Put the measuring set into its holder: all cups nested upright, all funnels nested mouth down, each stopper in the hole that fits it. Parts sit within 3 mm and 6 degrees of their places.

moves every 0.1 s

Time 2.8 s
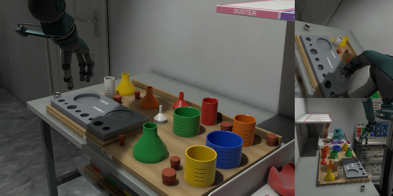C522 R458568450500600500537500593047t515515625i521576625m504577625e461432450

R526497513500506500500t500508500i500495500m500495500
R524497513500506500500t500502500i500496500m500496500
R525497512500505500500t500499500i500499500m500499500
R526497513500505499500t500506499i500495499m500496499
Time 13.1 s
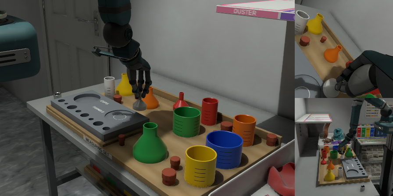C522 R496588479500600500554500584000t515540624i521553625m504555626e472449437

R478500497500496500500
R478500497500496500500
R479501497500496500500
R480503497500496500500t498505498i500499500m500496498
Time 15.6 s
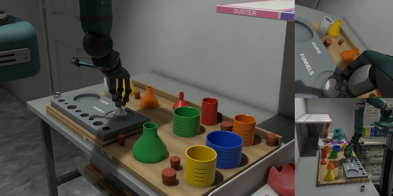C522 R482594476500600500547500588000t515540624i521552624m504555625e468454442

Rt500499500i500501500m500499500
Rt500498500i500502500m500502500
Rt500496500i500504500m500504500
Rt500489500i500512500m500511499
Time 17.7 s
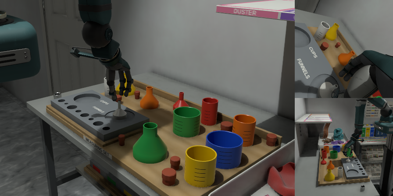C522 R482588476500600500547500588033t515523624i522571626m504571625e466448439

R513500507500502500500
R517499508500502500500
R521499511500503500500
R524500513500503500500
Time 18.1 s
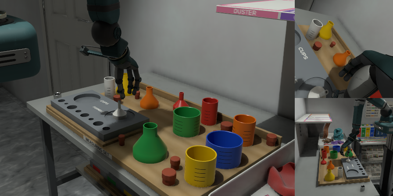C522 R489588481500600500550500587033t515523624i522571626m504571625e469448438

R525501514500503500500
R526501514500503500500
R526500514501503499500
R526499514501503499500
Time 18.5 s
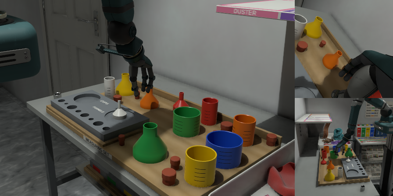C522 R500588487500600500554500584033t515523624i522571626m504571625e472451438

R526499514500503500500
R526500515
R527500515500502500500
R526500515500502500500
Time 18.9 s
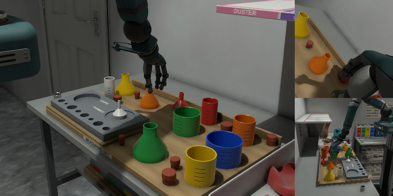C522 R511588494500600499557501582033t515523624i522571626m504571625e476455438

R525499515501502500500
R525499515501502500500
R525499514500502500500
R525500513500502500500
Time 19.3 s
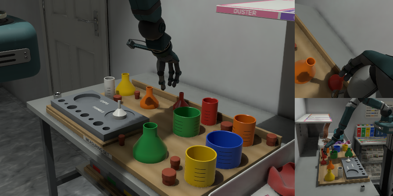C522 R522588501500600499560501580033t515523624i522571626m504571625e479460438

R525501514501502499500
R524503514
R518510511500501500500
R511517507500501500500
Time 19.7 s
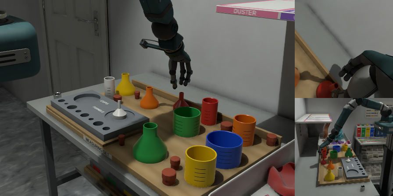C522 R531590507500600499561501579033t515523624i522571626m504571625e482468439

R505519502
R501517499
R500513498
R500510499
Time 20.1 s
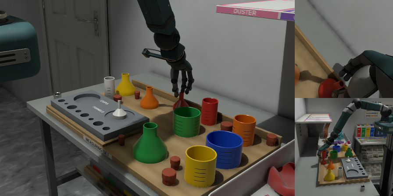C522 R533597507500600500562500579033t515523624i522571626m504571625e484474441

hold
R500501500
hold
hold
Rt500504501i500494500m500495500
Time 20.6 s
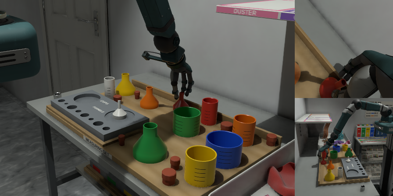C522 R533599507500600500562500579033t515523624i522571626m504571625e484476441

hold
Rt500504500i500494500m500495500
Rt500506500i500494500m500495500
Ri500494500m500495500
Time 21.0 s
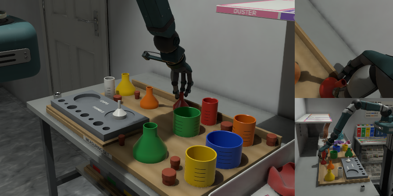C522 R533599507500600500562500579021t515528625i522563626m504565625e484476441

Rt500505500i500494500m500495500
Rt500505500i500494500m500495500
Rt500505500i500494500m500495500
Rt500505500i500493500m500495500
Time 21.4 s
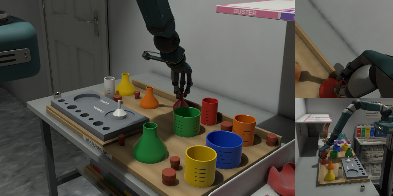C522 R533599507500600500562500579009t515533625i522556626m504559626e484476441

Rt500503499i499497499m500499499
Rt500507497i499496497m500498498
Rt500509497i499495497
Rt501508497i500497497
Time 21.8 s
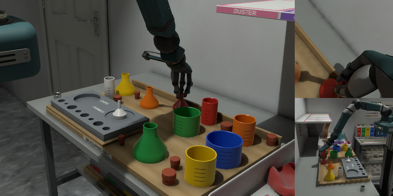C522 R533599507500600500562500579008t515534624i521554626m504559625e484476441

Rt501506498i500498498
hold
hold
Rt500505499
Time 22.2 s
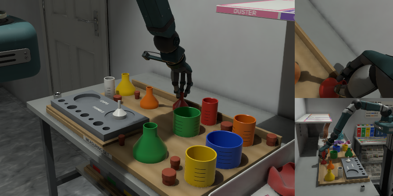C522 R533599507500600500562500579008t515535624i521555625m504559625e484476441

R500499500
R500496501
R500491501
R499485501
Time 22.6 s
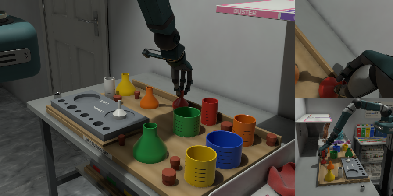C522 R533596507500600500562500579008t515534624i521555625m504559625e484474441

R498480500
R498474500
R497470499
R492471497500499500500
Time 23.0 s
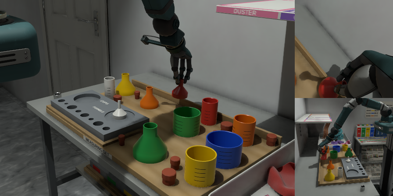C522 R531584507500600500561500579008t515534624i521555625m504559625e482465439

R487474494
R482480490500498500500
R479485487500498500500t500506498
R476491485499497500500
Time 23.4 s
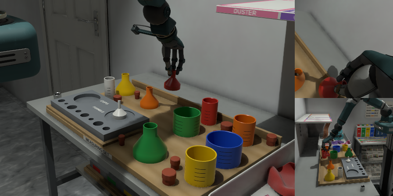C522 R523576502501600501559499581008t515535624i521555625m504559625e478454436

R473495484499497500500t500507498i499496499m500497499
R472498485500497499500
R472500486500496499500
R473500485499496500500t500506499
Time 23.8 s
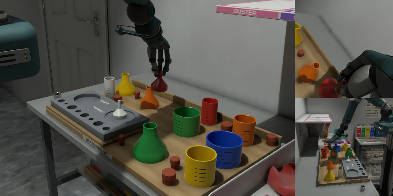C522 R512576495502600500555498584008t515535624i521555625m504559625e473447434

R474500485499497500500t500505499i500497499
R474499486500497500500
R473499486500496499500
R472499485500496499500
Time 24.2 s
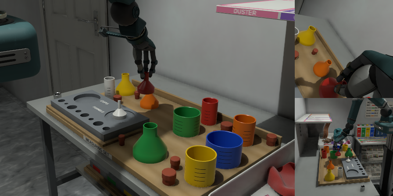C522 R500575489504600501550498587008t515535624i521555625m504559625e469442433

R472500484499496500500
R472500483499496500500
R472501483500496500500
R473502484500497500500
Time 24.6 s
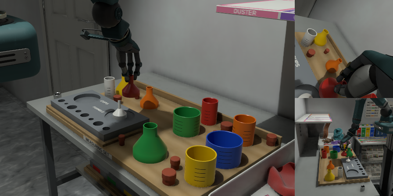C522 R489575481504600501545498589008t515535624i521555625m504559625e465439432

R474504485499497501500
R480511489499497501500
R488518493500498500500
R494521497
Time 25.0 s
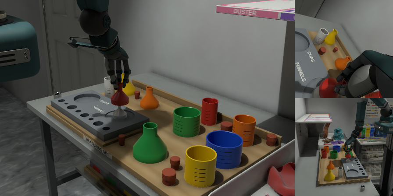C522 R481581476504600500542498591008t515535624i521555625m504559625e463441435

R498519499
R499514499
R500509499
R500505500
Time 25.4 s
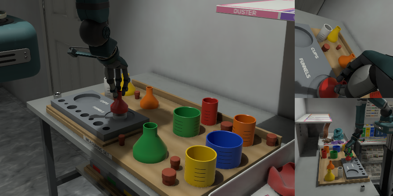C522 R481586476504600500542498591008t515535624i521555625m504559625e465446439

R500502500
hold
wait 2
R500500501
R500501501
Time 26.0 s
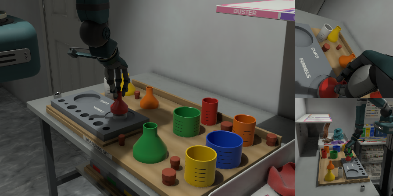C522 R481587476504600500542498591008t515535624i521555625m504559625e465447439

R500502501499499500500
R500503500499498499500
R500504500499497498500
R500505501498497498500
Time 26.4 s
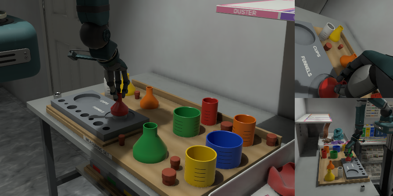C522 R481588477505600499539499592008t515535624i521555625m504559625e465448440

R500505502498497499500
R500506501499497499500
R500505500499498499500
R499504500
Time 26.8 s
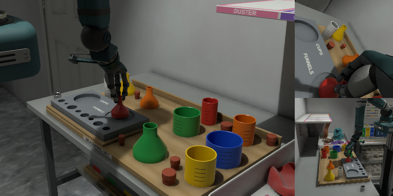C522 R481591477507600497535501594008t515535624i521555625m504559625e465450441

R499504500
R500503500
R500502500
hold
